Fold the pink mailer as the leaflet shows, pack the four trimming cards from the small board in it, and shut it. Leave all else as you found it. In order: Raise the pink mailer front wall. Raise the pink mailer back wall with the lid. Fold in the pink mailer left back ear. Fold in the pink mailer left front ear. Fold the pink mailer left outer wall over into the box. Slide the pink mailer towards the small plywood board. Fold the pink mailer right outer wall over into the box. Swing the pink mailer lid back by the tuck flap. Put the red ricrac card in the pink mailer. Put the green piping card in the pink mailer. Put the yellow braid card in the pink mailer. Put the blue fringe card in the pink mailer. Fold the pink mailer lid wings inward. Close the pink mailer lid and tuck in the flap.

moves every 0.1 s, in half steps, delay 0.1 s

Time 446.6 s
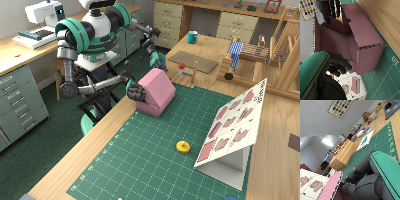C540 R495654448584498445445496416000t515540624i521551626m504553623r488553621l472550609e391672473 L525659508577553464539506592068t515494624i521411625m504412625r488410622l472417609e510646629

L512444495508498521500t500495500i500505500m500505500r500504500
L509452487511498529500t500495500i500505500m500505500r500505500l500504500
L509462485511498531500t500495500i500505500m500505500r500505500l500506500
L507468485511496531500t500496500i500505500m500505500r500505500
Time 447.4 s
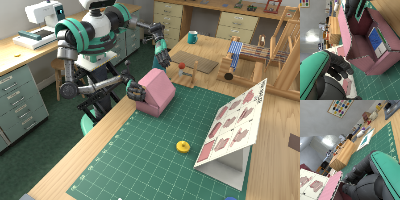C540 R495654448584498445445496416000t515540624i521551626m504553623r488553621l472550609e391671473 L527643506555580475533507594044t515483624i521424625m504424625r488422622l472430609e518634617

L495470472511496531500t500496500i500505500m500505500r500506500l500505500
L489472463511496531500t500496500i500505500m500505500r500506500l500505500
L482476457511496531500t500496500i500505500m500505500r500506500l501505500
L477482450511498529500t500496500i500505500m500505500r500506500l501505500
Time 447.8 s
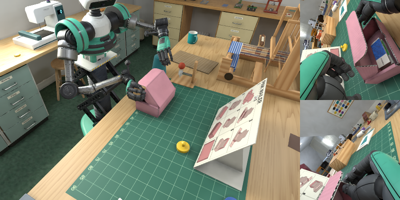C540 R495654448584498445445496416000t515540624i521551626m504553623r488553621l472550609e391671473 L525637501536592483530506595033t515478624i521430625m504430625r488429622l472437609e519630606

L475490444510498525500t500496500i500505500m500505500r500506500l500505500
L474502440508498519500t500496500i501505500m500505500r500506500l500505500
L473510442503498514500t500496500i501505500m500505500r500506500l500505500
L478516454503498508500t500496500i500505500m500505500r500506500l500504500
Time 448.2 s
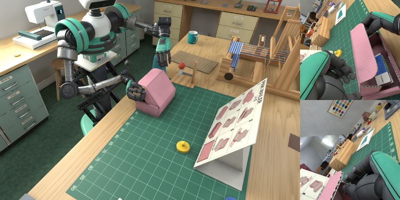C540 R495654448584498445445496416000t515540624i521551626m504553623r488553621l472550609e391671473 L519635490519598490528504596023t515474624i521436626m504437625r488436622l472443609e518627592

L483514467500498504500t500495500i500506500m500505500r500506500
L492508483500500502500t500495500i500506500m500505500r500506500
Lt500495500i500506500m500505500r500506500
Lt500495500i500506500m500506500r500505499
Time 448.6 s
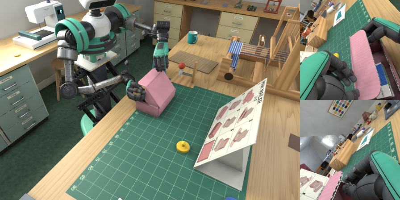C540 R495654448584498445445496416000t515540624i521551626m504553623r488553621l472550609e391672473 L515638483515598492527504596011t515468624i521443626m504443626r488444622l472447609e516627585

Ri496467480m501493496 Lt500495500m500505500
Lt499495500i500503499
Lt499495500
Lt500495500
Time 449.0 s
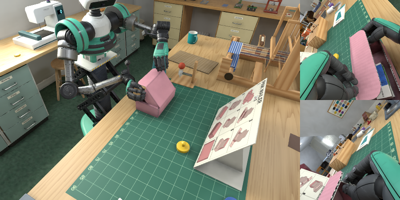C540 R495654448584498445445496416000t515540624i521551626m504553623r488553621l472550609e391671473 L515638483515598491527504596000t515463624i521449626m504449626r488449621l472447609e516627585

L502502498t500497499i500501499m500501499
Lt501489496i499507498m500503498
Lt502480491i499512495m500506497
Lt504474487i498516493m501507496
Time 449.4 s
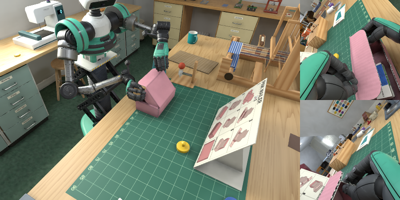C540 R495654448584498445445496416000t515540624i521551626m504553623r488553621l472550609e391671473 L516638483515598491527504596000t515459624i521449625m504450625r488449621l472447609e515627585

Lt504475488
hold
L502502498500500502500i496514494m500506497
L506504497505500508500t503479489
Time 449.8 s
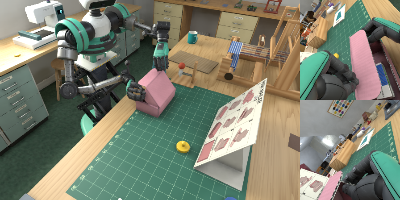C540 R495654448584498445445496416000t515540624i521551626m504553623r488553621l472550609e391671473 L516638483515598491527504596000t515454622i524450625m505451624r488449621l472447609e515627585

L508506495507500511500
L508506495505500512500i496515493
L504506498503500508500
L502506500i496514493
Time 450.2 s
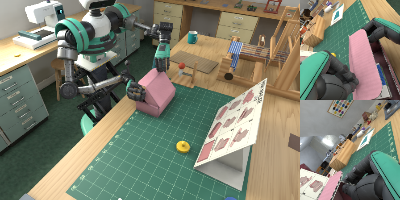C540 R495654448584498445445496416000t515540624i521551626m504553623r488553621l472550609e391671473 L516639483509599495527503596000t515454622i524450625m504451624r488449621l472447609e515626583

L502506500i495511494
L502506498
L500504498i497512494
L500506498
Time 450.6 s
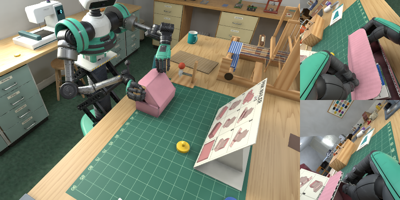C540 R495654448584498445445496416000t515540624i521551626m504553623r488553621l472550609e391671473 L517640482507600495527503596000t514452621i524452624m504450625r488449621l472447609e515627583

L500506500502500500500t504482491
R500500500500500500500 L500500500500500500500i495508496
L502500500
hold
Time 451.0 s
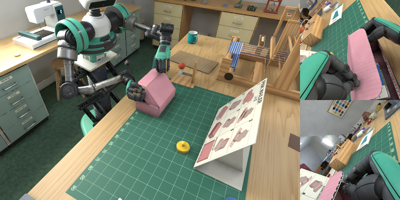C540 R495654448584498445445496416000t515540624i521551626m504553623r488553621l472550609e390672473 L516641482508600495527502596000t515450621i525455623m504450625r488449621l472447609e515627583

hold
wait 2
Rt503534482i497470483m500494497 L500502500502500500500
Rt501518493i498484493m500497499r500498499
Rt500499500i501500500m501500500r500501500 L502504500
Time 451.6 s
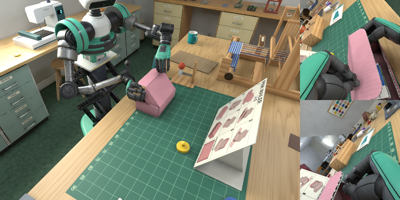C540 R495654448584498445445496416000t515540624i521551626m504553623r488553621l472550609e391671473 L517641482507600495527503596000t515450621i524454624m504450625r488449621l472447609e515627583

R489500509i500501500m500501500l500501500
R476498518t500499500i499502500m500502500r500502500l500502500
R456498526t500499500i499502500m500502500r500502500l500503500e459512518
R442496523500498502500t500498500i499503500m500503500r500504500l500504500 L500502500
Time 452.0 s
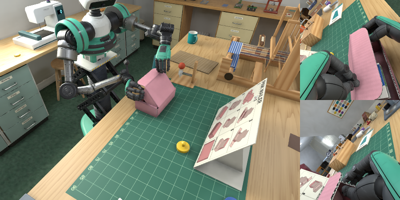C540 R493654450584498445445496416001t515537624i522553626m504554623r488554621l472551609e389672474 L517641482507600496527502596000t515450621i524454624m504450625r488449621l472447609e515627583

R439492494499494508500t500491500i500514500m500510501r500509500l500514500
R448486459497488514500t500487500i500518500m500516501r500513500l499517500
R460484439496484522500t500483500i500518499m500517501r499517501l500519500e419438451
R468480439496480526500t500482500i500516499m500518501r499518501l501518500e420436461
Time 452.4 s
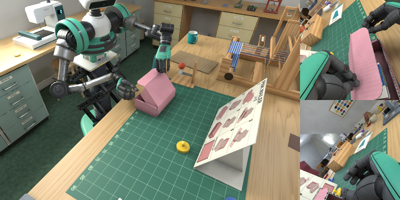C540 R482652449586502449449493414020t515530624i521565626m504564624r488563621l472564609e375669472 L517641482507600496527502596000t515450621i524454624m504450625r488449621l472447609e515627583

R479476446497478530500t500482500i500516499m500520501r500514501l499519500e429438470
R486474455497476530500t500482500i500517500m500520501r500516500l501516499e439436471
R491472463497476532500t500482500i500517500m500519500r500519500l501513497e449432473
R493474469497478532500t500483499i500516500m500517499r500517499l502512495e457428474
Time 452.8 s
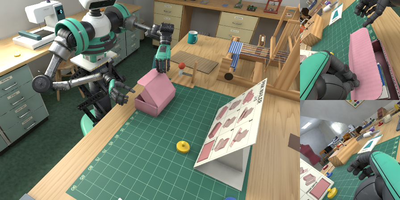C540 R477649439591519462466482408065t515508625i521586625m504589626r488583622l471589609e361655465 L517641482507600496527502596000t515450621i524454624m504450625r488449621l472447609e515627583

R495474472495478531500m500510499r500513499
R496476476495476531500m500503500l499507497
R500478482497476532500 L498504500
R505478488497476532500 L496506502
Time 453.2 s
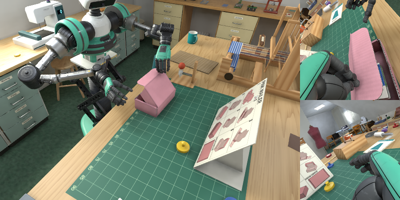C540 R476645434590538477486474404096t515491624i521603625m504604625r488602621l473600604e352638459 L517641482507600496527502596000t515450621i524454624m504450625r488449621l472447609e514627583

R507480493497478532500 L494508505496500502500
R508482497495476533500 L495510507490500505500
R510482501495476533500 L493510507489500507500
R512482503497476530500 L493512507487500507500
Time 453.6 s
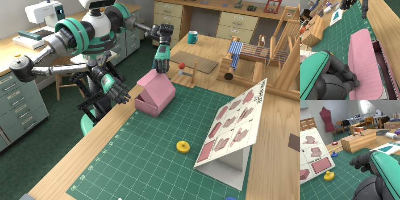C540 R477641433581557490509471405096t515491624i521602625m504603626r488603621l472601604e351627456 L516642483506600493527505596000t515450621i524455623m504450625r488449621l472447609e515629585

R516484505497476530500 L491512507489500507500
R519484508497476530500 L493514509489500507500
R521486510497476532500 L493512507489500507500
R521486512495476533500 L493514507487500507500
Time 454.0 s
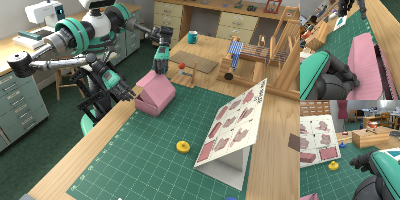C540 R479639434568573502531473409096t515491624i521602625m504603626r488603621l472601604e354618453 L514644484501599485526514595000t515450621i524455623m504450625r488449621l472447609e515634589

R523490514495476533500 L493514507487500507500
R524492516497476530500 L495514507489500507500
R524494516497476530500e546426494 L495514507489500507500
R524494516497476532500 L494514505489500507500
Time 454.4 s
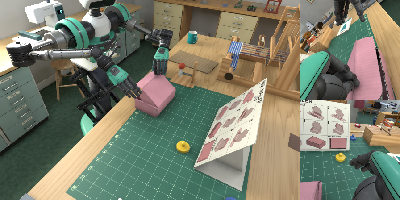C540 R483637437549587509551480416096t515491624i521602625m504603626r488603621l472601604e361602450 L513646485497597476525524594000t515450621i524454624m504450625r488449621l472447609e514639594

R524498520497476532500 L494512505489500507500
R526498524497478530500 L498508504489500507500
R527502530497478530500 L498506502487500507500
R527502532497478528500 L500504502489500507500
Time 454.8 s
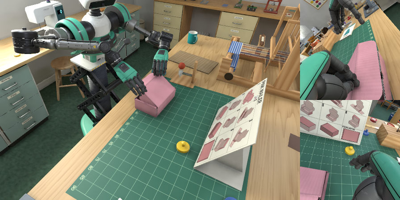C540 R487637441527595514567492426096t515491624i521602625m504603626r488603621l472601604e372587450 L512648486492595469524532592000t515450621i524454624m504450625r488449621l472447609e513644598

R518502522498484518500 L500502502492500505500
hold
hold
R498500498500500500500
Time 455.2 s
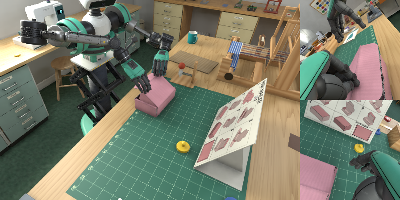C540 R491638446512598514575501434096t515491624i521602625m504603626r488603621l472601604e381580451 L512648486489592463522538590000t515450621i524454624m504450625r488449621l472447609e512647600

hold
hold
R505500508498498504500
R507500515499494510500
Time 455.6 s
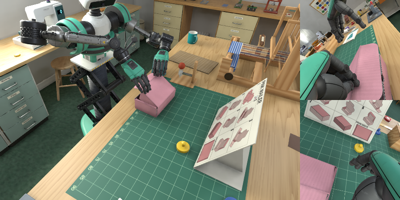C540 R490638446511598514575501434096t515491624i521602625m504603626r488603621l472601604e381580451 L512648486489592463522538590000t515449621i524454624m504450625r488449621l472447609e512647600

R515502527500490518500
R521508534500486524500
R526516542498484526500
R528522546498486524500
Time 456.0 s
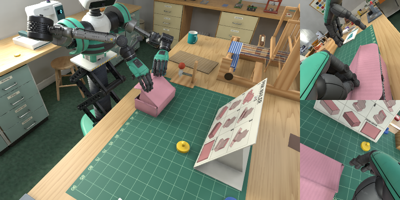C540 R493639451497599514580511440096t515491624i521602625m504603626r488603621l472601604e389576453 L512648486489592463523538590000t515449621i524454624m504450625r488449621l472447609e512647600

R530528547500488520500e567498512
R530532545499490516500e561516504
R528540538499494510500e552526497
R525542528499496506500e544526494
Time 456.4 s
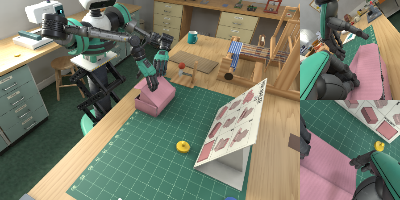C540 R499645460482598513582522447096t515491624i521602625m504603626r488603621l472601604e402575455 L511649486489592463523538590000t515449621i524454624m504450625r488449621l472447609e512647600

R516538517
R505532508
R498524502498500496500
R498514500495500492500
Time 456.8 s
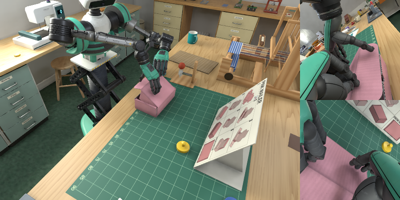C540 R501652463480597512582523448096t515491624i521602625m504603626r488603621l472601604e409579454 L512648486489592463522538590000t515449621i524454624m504450625r488449621l472447609e512646600

R496508500495500488500
R496506502493500487500
R494508503491500487500
R496508502491500487500
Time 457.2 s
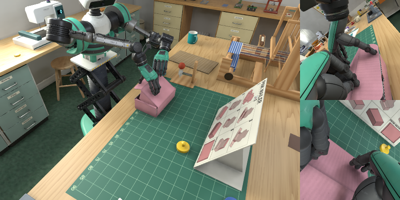C540 R501654463488599508584514447096t515491624i521602625m504603626r488603621l472601604e406579454 L512649486489592463523538590000t515449621i524454624m504450625r488449621l472447609e512646600

R496506502495500490500
R498502502497500494500
hold
Rt500501500
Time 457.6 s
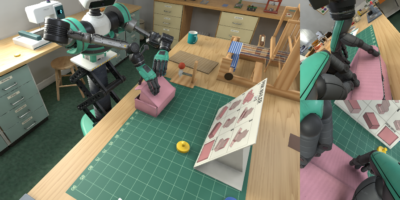C540 R501655464493600504584508447096t515491623i521602625m504603626r488603621l472601604e404579453 L512649486489592463523538590000t515449621i524454624m504450625r488449621l472447609e512646600

R500502500
R504504498t500503501i500497500m500496500r500494500l500496502
R508506495
R508508495495500494500i500496500m500496500r500495500
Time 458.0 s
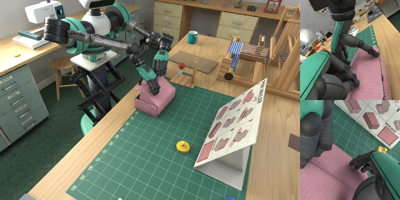C540 R501656463493600504584508447095t515491623i521600626m504601626r488600621l472598606e405579453 L511649486489592463523538590000t515449621i524454624m504450625r488449621l472447609e512646600

R506510497491500485500m500501500r500497500
R500510500490500483500t500511502i500498501m500499500l500499500
hold
Rt501510502i500498501r500499500
